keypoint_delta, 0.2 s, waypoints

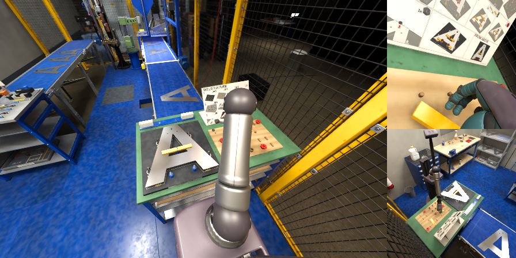R 279 722 647, 10 99 -3, 39 -1 92, 41, tips 15 19 124, 24 75 126, 6 75 125, -10 40 66, -21 39 60. Base. Camera 764, 0 72 69, 100 0 0

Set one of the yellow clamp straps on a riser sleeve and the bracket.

R500515500502500505498500497t500503500i500497500m500497500r500501498l500500500 B501500500
